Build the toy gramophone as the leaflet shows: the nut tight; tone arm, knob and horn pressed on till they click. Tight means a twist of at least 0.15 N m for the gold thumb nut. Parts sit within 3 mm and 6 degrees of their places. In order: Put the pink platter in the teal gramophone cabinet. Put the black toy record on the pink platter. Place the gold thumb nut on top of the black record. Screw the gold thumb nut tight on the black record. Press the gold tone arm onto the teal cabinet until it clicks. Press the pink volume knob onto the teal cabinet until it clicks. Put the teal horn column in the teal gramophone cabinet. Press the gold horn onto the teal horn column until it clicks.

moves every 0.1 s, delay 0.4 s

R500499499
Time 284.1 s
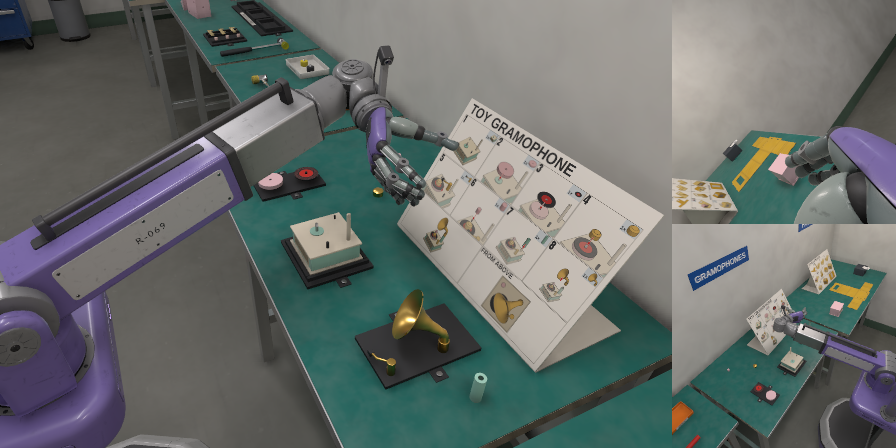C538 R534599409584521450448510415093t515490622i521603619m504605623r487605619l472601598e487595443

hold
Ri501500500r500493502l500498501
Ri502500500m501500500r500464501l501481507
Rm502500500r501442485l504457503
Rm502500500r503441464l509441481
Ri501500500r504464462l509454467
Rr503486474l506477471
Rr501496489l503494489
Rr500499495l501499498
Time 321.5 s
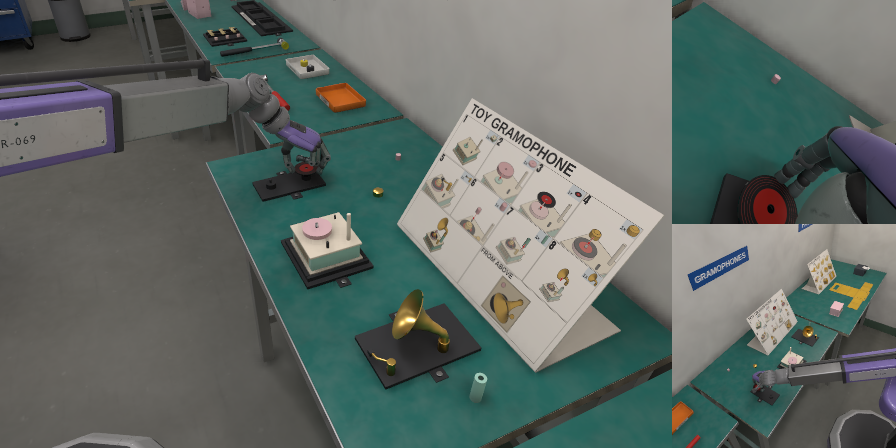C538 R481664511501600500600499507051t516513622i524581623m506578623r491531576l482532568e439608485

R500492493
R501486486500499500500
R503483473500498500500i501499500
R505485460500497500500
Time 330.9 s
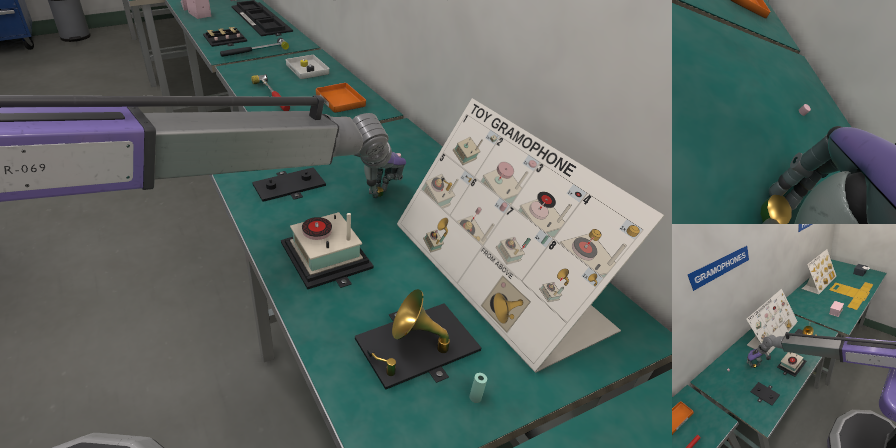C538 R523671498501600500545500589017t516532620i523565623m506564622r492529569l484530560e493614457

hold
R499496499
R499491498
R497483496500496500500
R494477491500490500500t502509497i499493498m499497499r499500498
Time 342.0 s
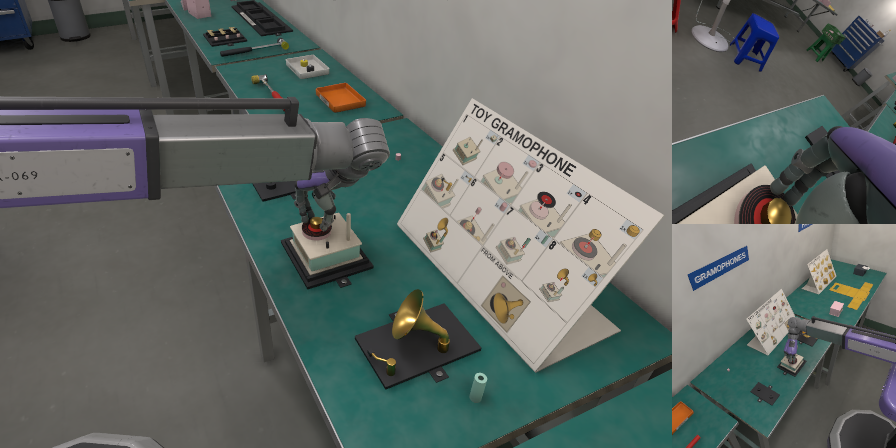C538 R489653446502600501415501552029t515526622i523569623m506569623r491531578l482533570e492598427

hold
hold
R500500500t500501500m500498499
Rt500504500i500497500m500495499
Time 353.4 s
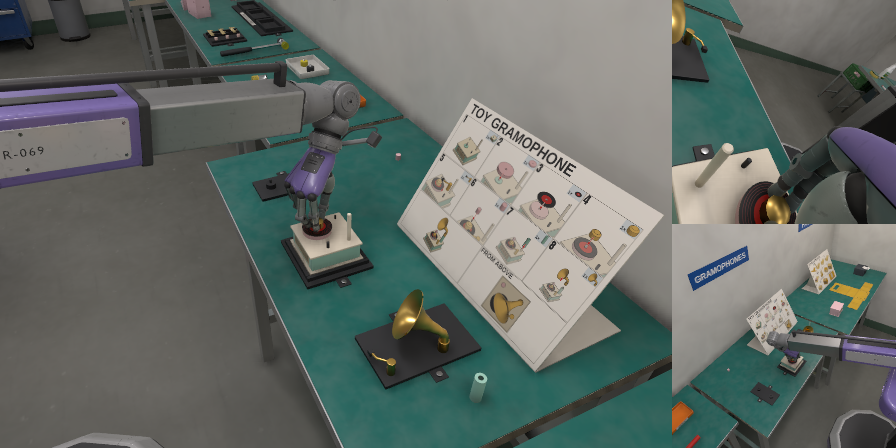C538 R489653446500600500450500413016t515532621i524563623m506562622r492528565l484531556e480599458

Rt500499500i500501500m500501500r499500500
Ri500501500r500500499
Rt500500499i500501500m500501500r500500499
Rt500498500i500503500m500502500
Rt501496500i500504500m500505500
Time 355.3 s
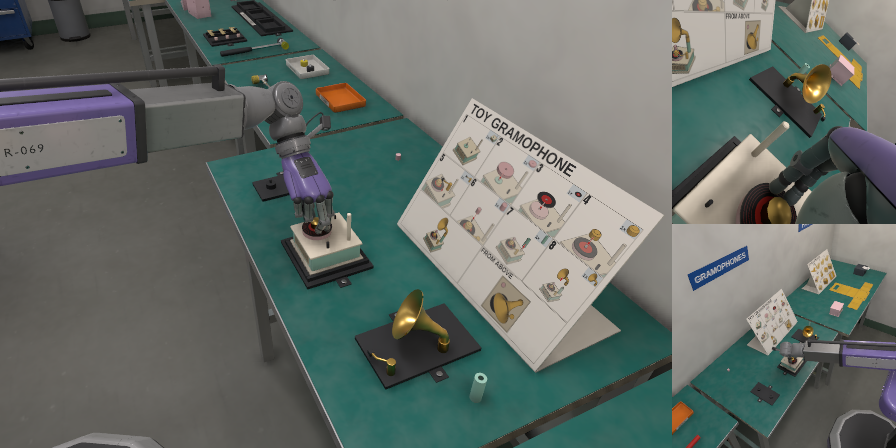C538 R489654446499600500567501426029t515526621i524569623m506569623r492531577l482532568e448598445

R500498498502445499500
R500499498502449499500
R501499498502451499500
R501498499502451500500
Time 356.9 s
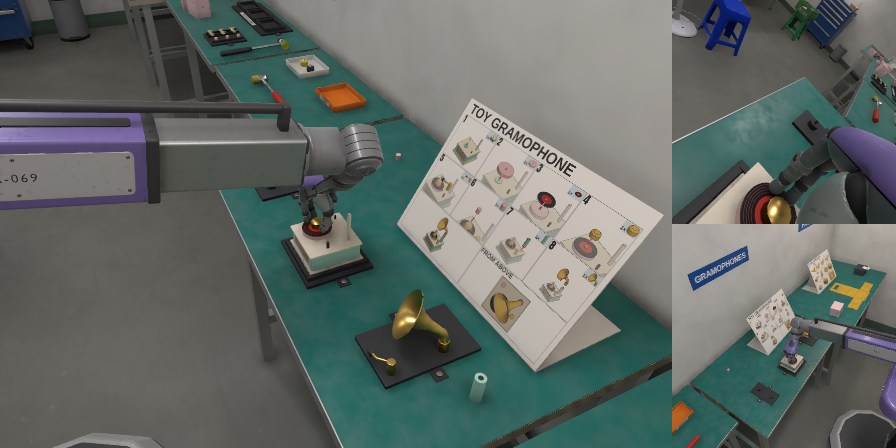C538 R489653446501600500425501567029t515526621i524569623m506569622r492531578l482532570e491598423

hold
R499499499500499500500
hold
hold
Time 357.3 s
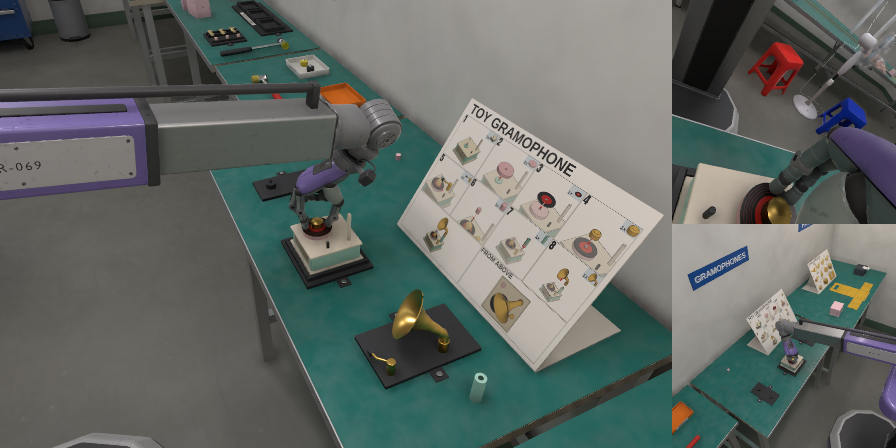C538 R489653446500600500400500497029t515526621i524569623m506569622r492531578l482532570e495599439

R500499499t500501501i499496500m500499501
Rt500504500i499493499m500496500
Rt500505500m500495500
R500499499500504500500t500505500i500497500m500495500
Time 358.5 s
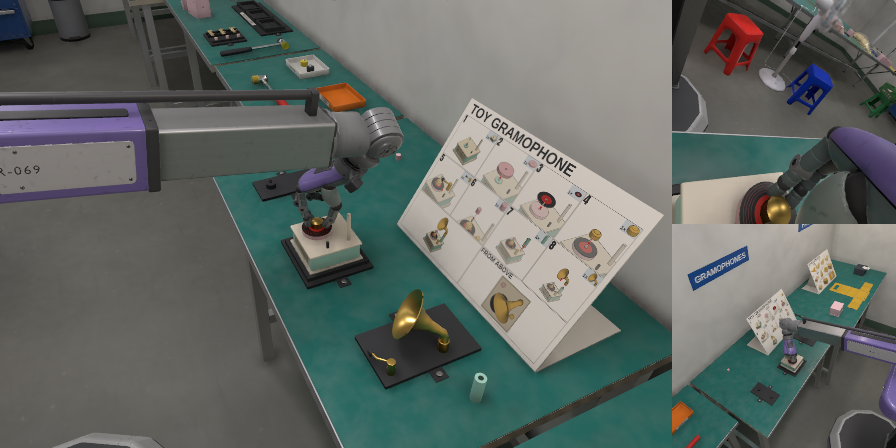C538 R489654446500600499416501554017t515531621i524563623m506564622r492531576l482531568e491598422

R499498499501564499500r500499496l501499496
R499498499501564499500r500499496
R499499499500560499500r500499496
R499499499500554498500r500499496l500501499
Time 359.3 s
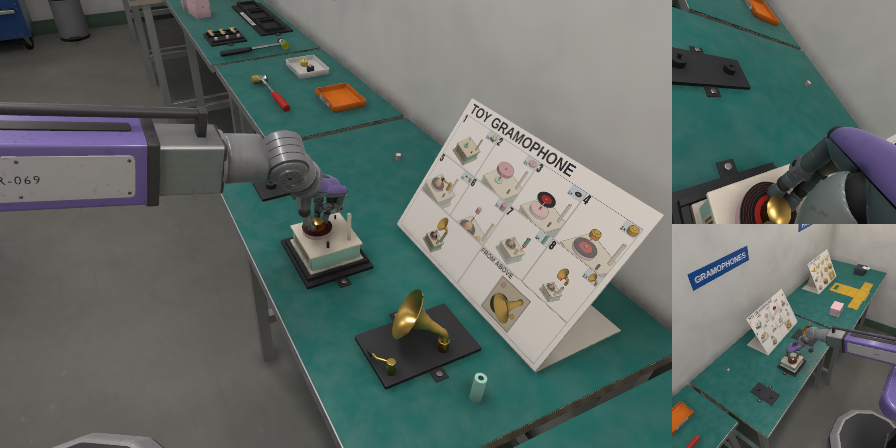C538 R489654446498600499567502575016t515531621i524563623m506563622r492528568l484530559e450597413

R501499499499560499500
R501498499499564499500
R501498499499565499500t502519492i498490497r499501498
R501499499498565500500
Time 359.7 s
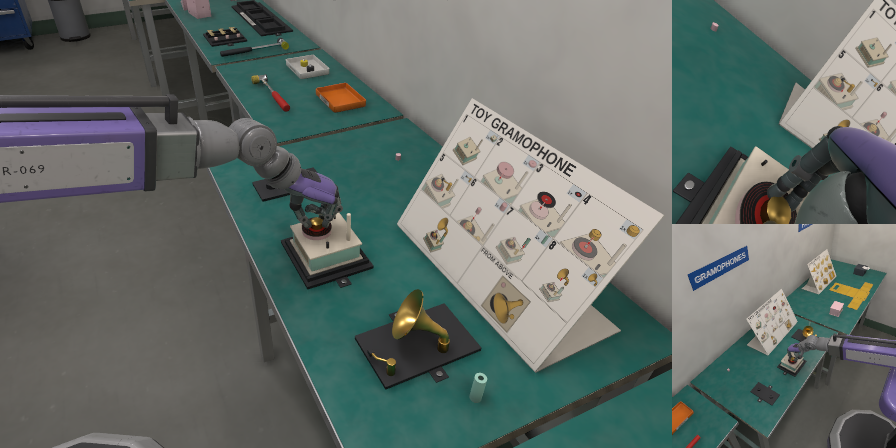C538 R489653446499600501599501516016t515531621i524562623m506563622r492528565l483531557e442597426

R500499499498564500500
R500499499499565501500t503521492
R500498499499565501500
R500498499499565501500
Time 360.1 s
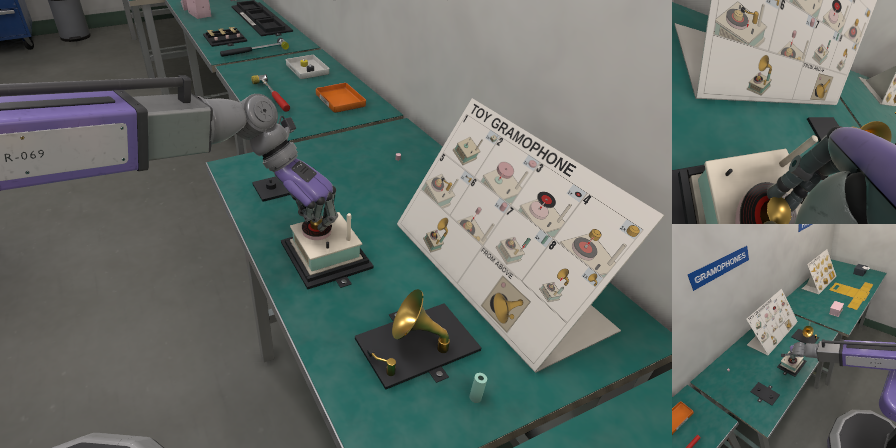C538 R489653446500600502577501436016t515531621i524562623m506563622r492528564l483531556e449598446

R500498499499562501500
R500498498499545501500
R500497498500522502500
hold
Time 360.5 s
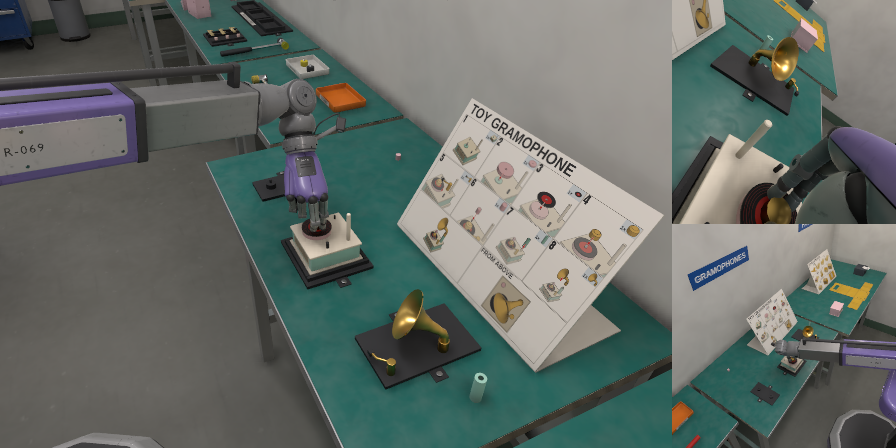C538 R489653446501600501499501400016t515531621i523562622m506563622r492528564l483531556e469598458

Rt502516494i499493498m500493497
Rt502514495
hold
hold
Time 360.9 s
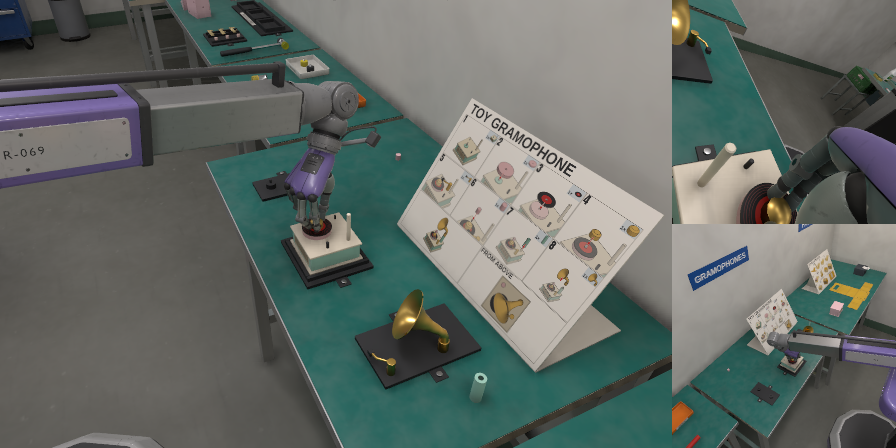C538 R489653446500600500450500413016t515531621i523562622m506563622r492528564l483531556e480598457

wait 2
Rt501509497i499496499m500496498r500500499
Rt500501500i500499500m500499500r500500499
R500498499t500499500i500501500m500501500r499500500l499500500
Rr499500500l499500500
Rt500500499i500501500m500501500r500500499l501500500
Rt500499500i500501500m500501500r501500500l501500500
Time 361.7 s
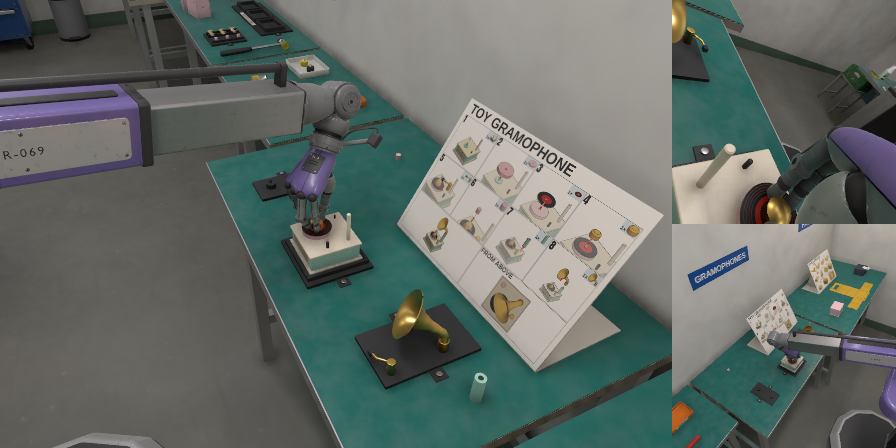C538 R489653446500600500450500413017t515531621i524563623m506564622r492528564l483531556e480598457

Rt500497500i500503500m500503500
hold
Rm500502500r500500503l500500502
Ri500502500m500501500r499501506l500500508
R499499499500491500500m500501500l500500510
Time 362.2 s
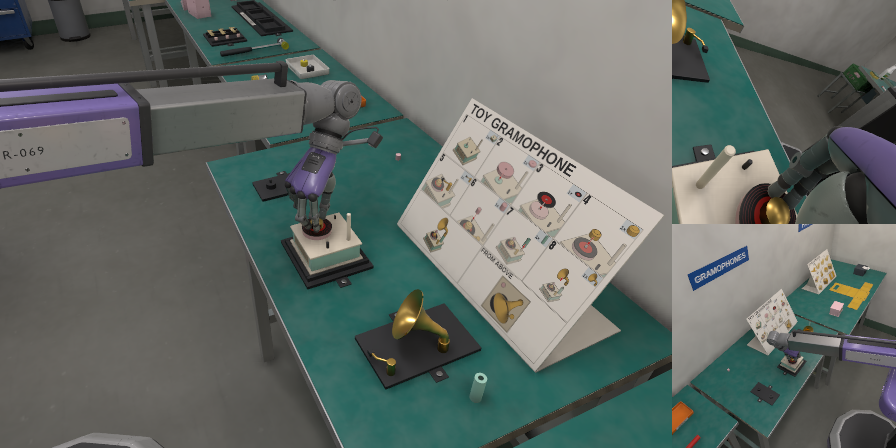C538 R489653446500600500450500413023t514528621i524565623m506566623r492528564l483531556e480598457

R499499498500468499500i500502500m500501500l500501509
R499499499500448499500r500501503l500501505
R499499499500438500500r500501503l500502504
R499499499500435500500r500501503l500501502
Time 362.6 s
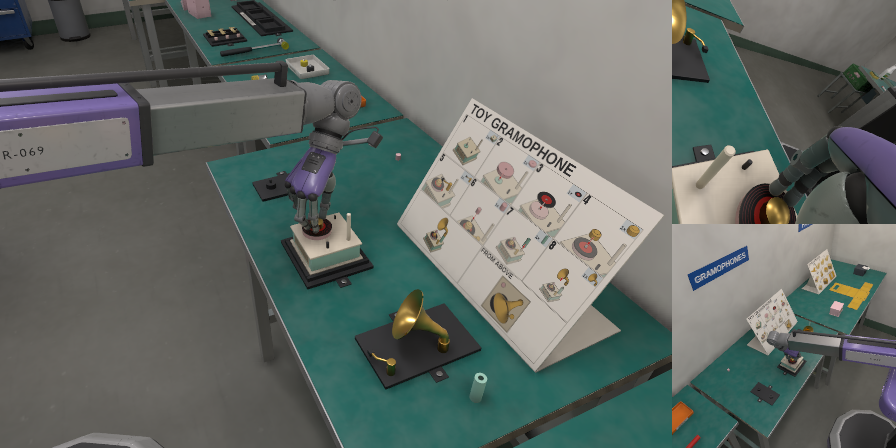C538 R489653446500600500453500412027t514526621i524568623m506569623r492529570l482531562e479598457

R499499498500435499500r500501503l500501502
R499498499500435499500r500501503l500500502
R499498499500435499500
R499498499501435499500l500500502
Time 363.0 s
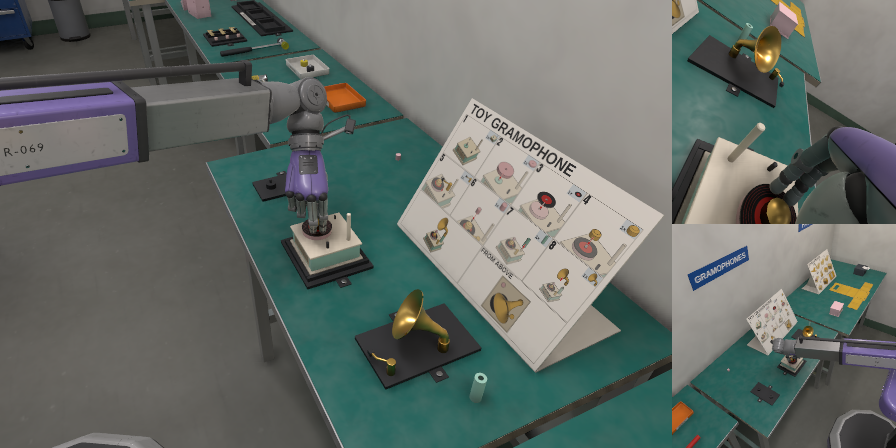C538 R490653446499600500528501404028t514526621i524569623m506569623r492531575l482532567e460598455

R499499498501435499500
R499499498501437499500
R500499498502444499500
R500498498502449499500
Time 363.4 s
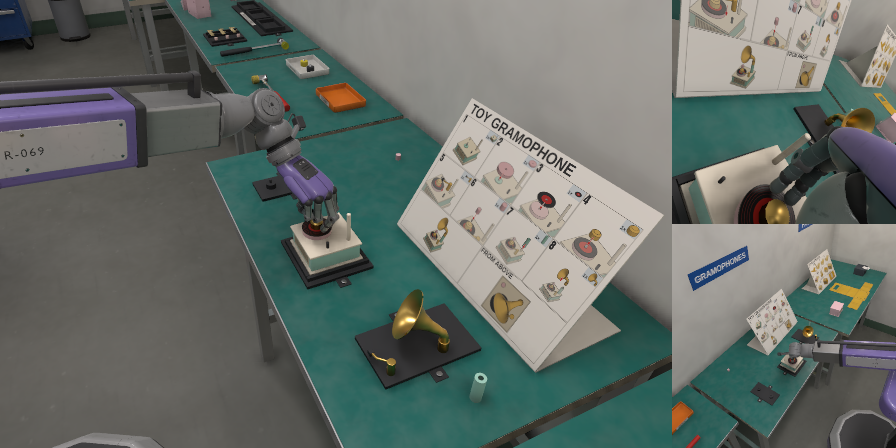C538 R489653446498600499592501461028t514526621i524569623m506569623r492531578l482532569e444597438

R501498498502450499500
R501498498502450500500
R501499499502449500500
R500499499501444501500
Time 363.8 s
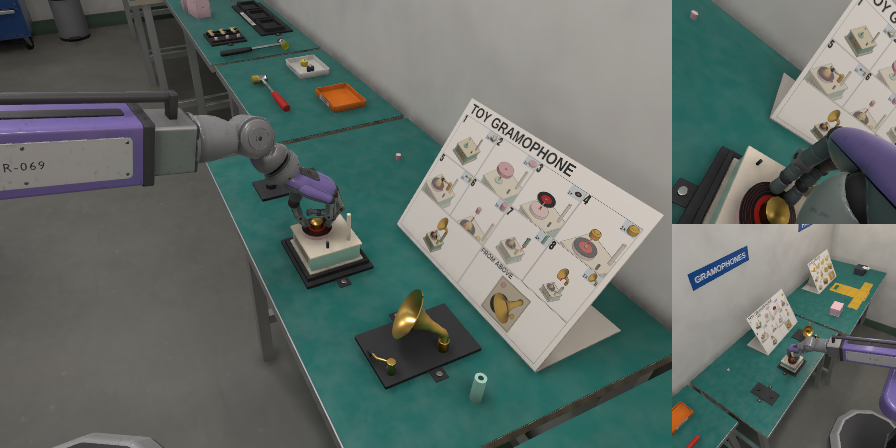C538 R489653446499600499592501538028t514526621i524569623m506569623r492532578l482532570e444597420

R500499500501439501500
R501498500501437501500
R501498500502436501500
R500499499501435502500
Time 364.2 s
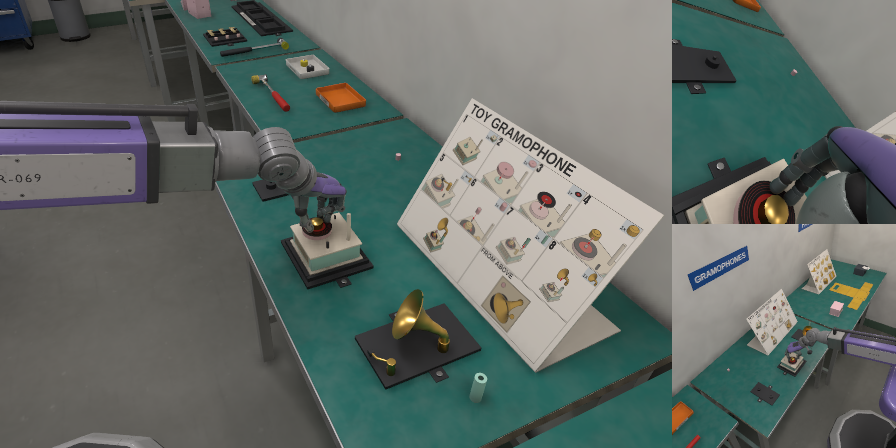C538 R489653446500600498545501589028t514526621i524569623m506569623r492532578l482532570e457597410

R500499499500434502500
R500499500500435502500
R500499500500436502500
R500499500500436501500
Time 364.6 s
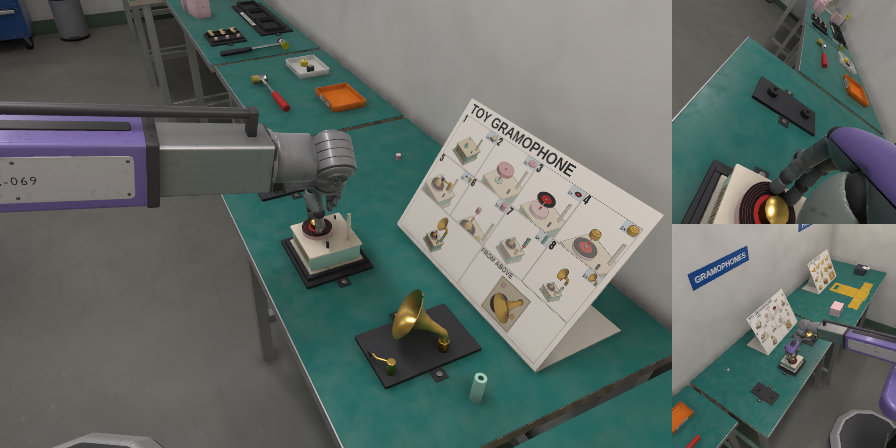C538 R489653446502600500460501592028t514526621i524569623m506569623r492532578l482532570e480597413

R500499500499441501500
R499498500499462501500
R499498500499485501500
hold
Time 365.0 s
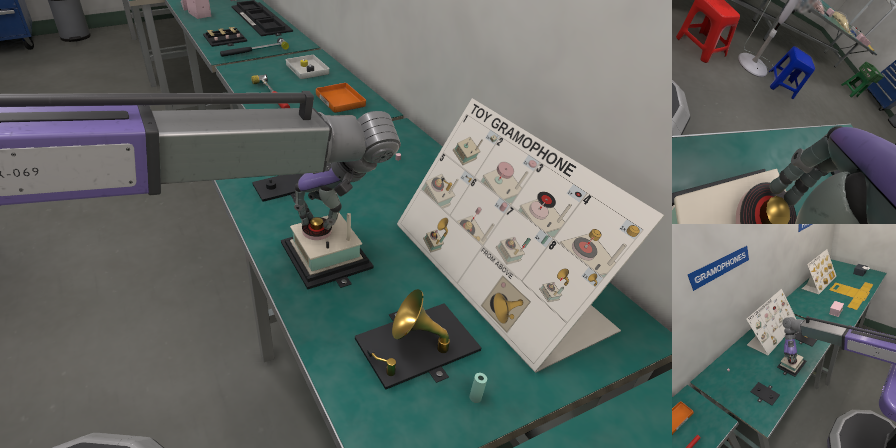C538 R489653446501600501404501528028t514526621i524569623m506569623r492532578l482532570e494598431

hold
hold
hold
R499500499
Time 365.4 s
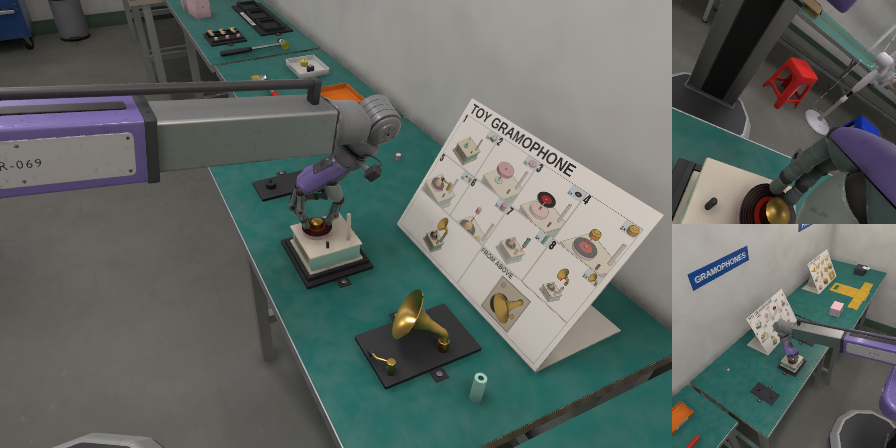C538 R489653446500600500400500494028t514526621i524569623m506569623r492532578l482532570e495598439

hold
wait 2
Rt501501500m500498500
Rt501504500i500497500m500495500
hold
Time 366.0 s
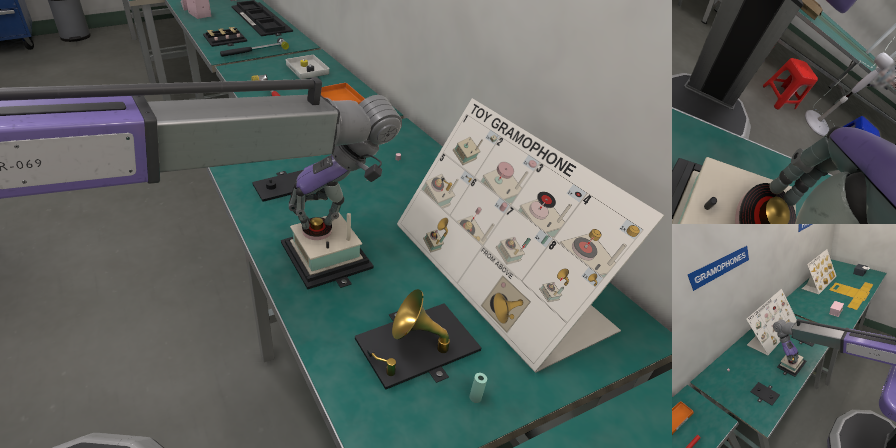C538 R489653446500600500400500495028t514526621i524569623m506569623r492532578l482532570e495599440

R499499499500504500500t500503500i500497500m500496500
R499500499500524500500t500500501i500497500
R500500499500547500500t500498500i500497500m501500500
R500499498500562500500t499500500m500499500
R499498498501565500500t501508498i499498500m500496499r500499498l501500500
R499498498501565499500t502517495i499494499m499491497r500499496l501499497
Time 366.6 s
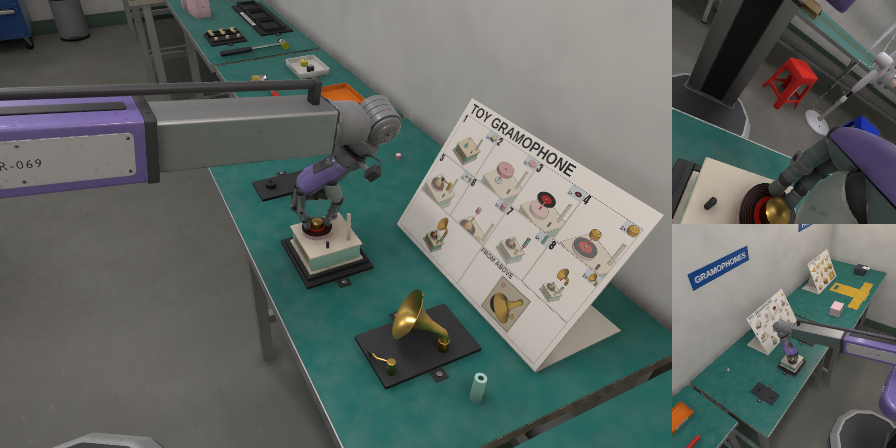C538 R489653446500600500400500499021t515529622i524566623m506564623r492532578l482532570e495599437

R499499498501564499500t503522491i498491497m499488495l502499496
R499499498501564499500t503520492r500499496l502499496
R499498499501564499500t503521492i498489497m500488495r500499496l502500496
R499498499501565499500r500499496l501499496
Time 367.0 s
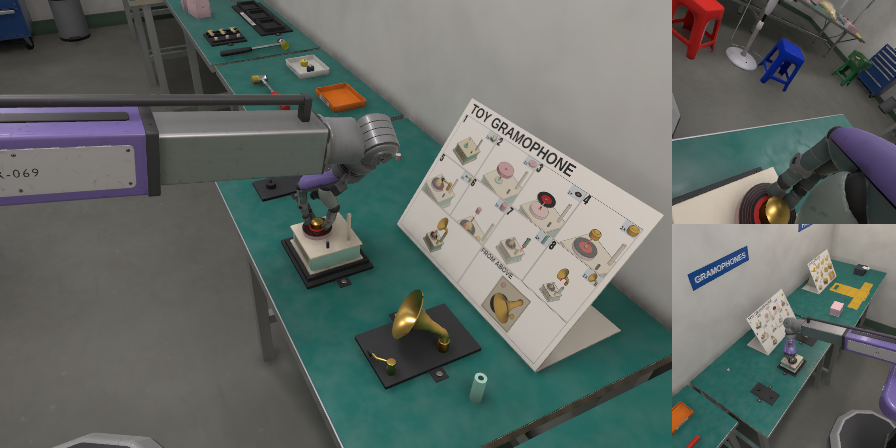C538 R489653446500600499430501572019t514530622i524564623m506564623r492531577l482532570e486598418

R499498499501565499500r500499496l501499496
R499498498501559499500r500499496l501499496
R499498499500553498500m499489496r500499496
R499498500500550498500t502520492i499490497r500499496l500500498
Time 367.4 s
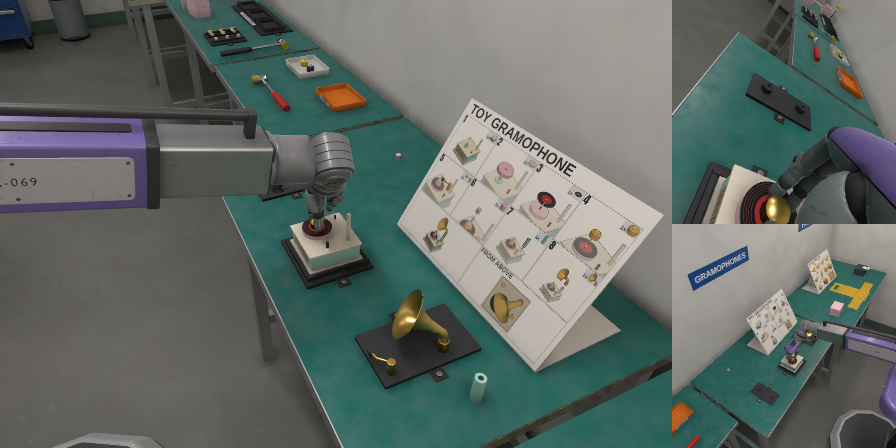C538 R489653446499600499511501599016t515532621i523563622m506562622r492530573l483531564e465597409

R499498500500549499500m500490496r500499496
R499498500500550499500t502519493i498491498m500491496r500500496l500501499
R499498500499555499500i498492498l500501499
R500498500499560499500t503518493
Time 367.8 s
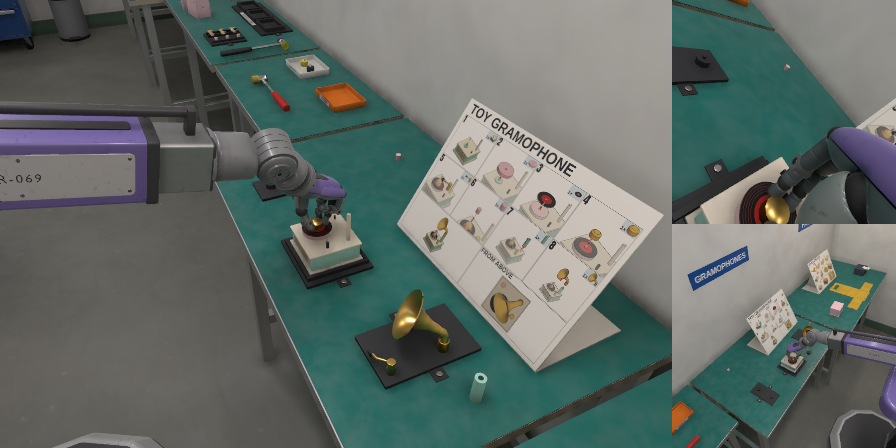C538 R489654446499600500578501562016t515532621i524563623m506561623r492529568l484530559e447597415

R501498499499564500500t503517494r499501497
R501498499499565500500t503516494i498492498m500491497
R500498500498566500500m500492497
R500499500498566500500i499493498
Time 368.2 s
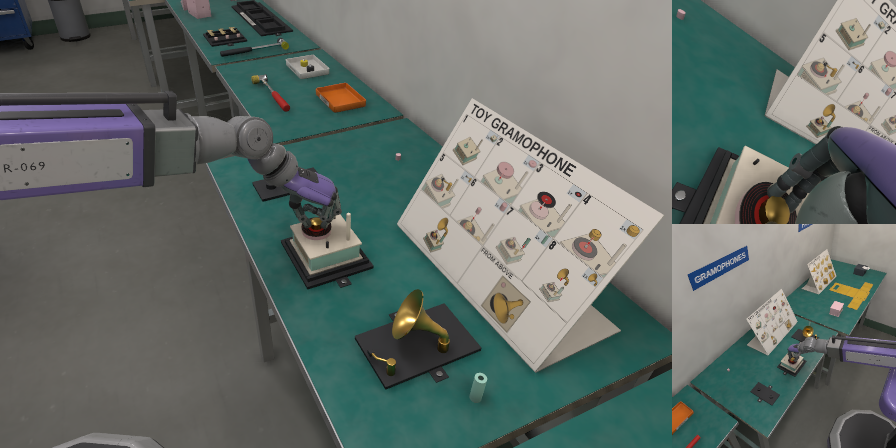C538 R489653446499600501600501497016t514532621i524563623m506562623r492528565l483531557e442597431

R500499500499565501500
R501498499499565501500
R501498499499564501500
R500499499500563501500t503518493i498491498m500491496r500500499
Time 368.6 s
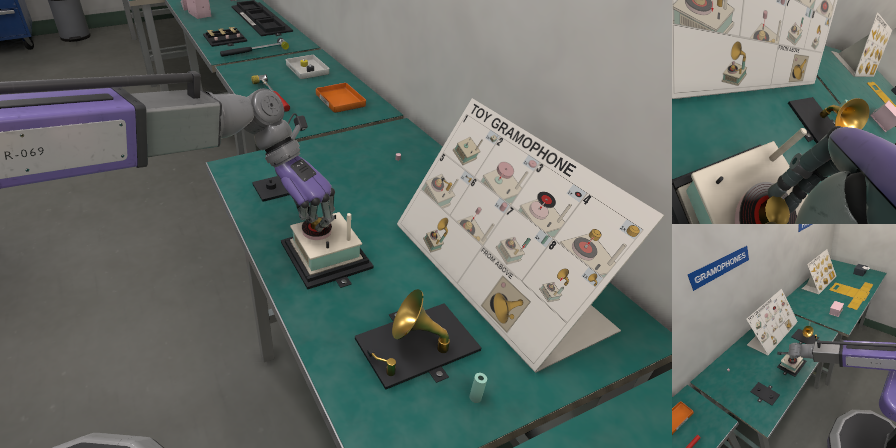C538 R489653446500600501561501421016t514531621i524563623m506562623r492529564l483531556e453598451

R500499499500545501500t504519493m500490496
R500498498500522502500
R500498498500505501500t504518493
Rt503517494m499491497
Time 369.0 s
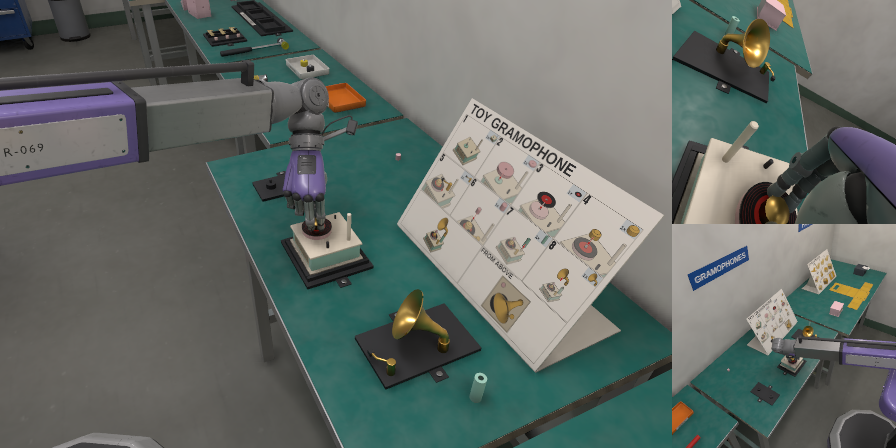C538 R489653446501600500477501403016t514532621i524563622m506562623r492529564l483531556e474598458

Rt503516494i498492498m499492497
hold
Rt503515495i498493498m500493497
hold
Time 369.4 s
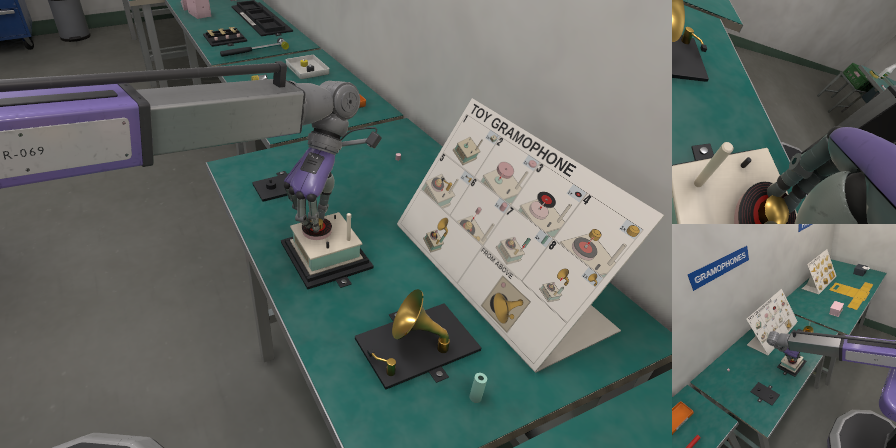C538 R489653446500600500450500413016t515531621i524563623m507562623r492529564l483531556e480599457

R500498498t502514495
Rt502516495i499492498
Rt503517494m500492497
Ri499491498
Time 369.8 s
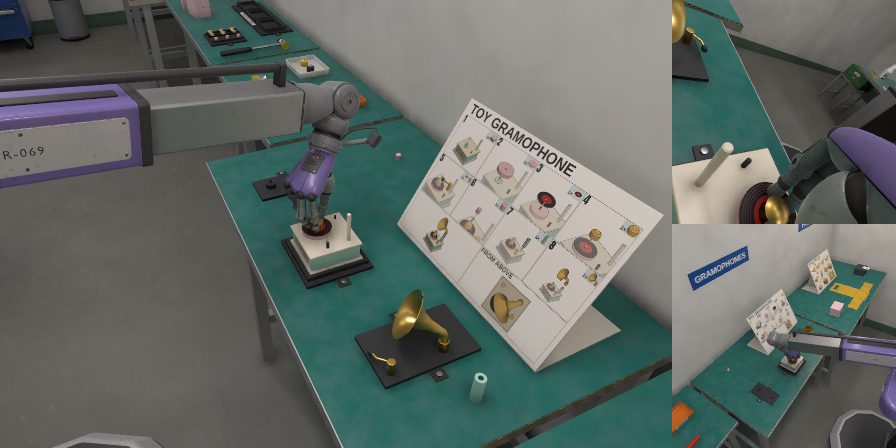C538 R489653446500600500450500413016t515531622i524564623m506561623r492529564l483531556e480599457

hold
Rt501510497i499495499m500495498
Rt500502500i500499500m500499500r500500499l501500500
Rt500499500i500501500m500501500r500501500l500501500
Rr499500500l500500501
Rt500500499i500501500m500501500r499500500l500500501
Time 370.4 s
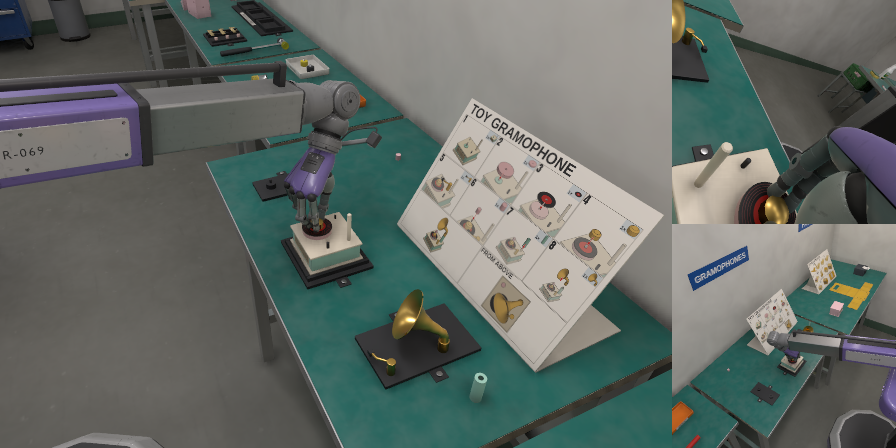C538 R489653446500600500450500413016t515531622i524563623m506562623r492529564l483531556e480598457

Rt500500499i500501500m500501500r500499500
Rt500496500i500504500m500505500
Rr500500499
R500499499i500502500
Rm500503500r500501504l500499504
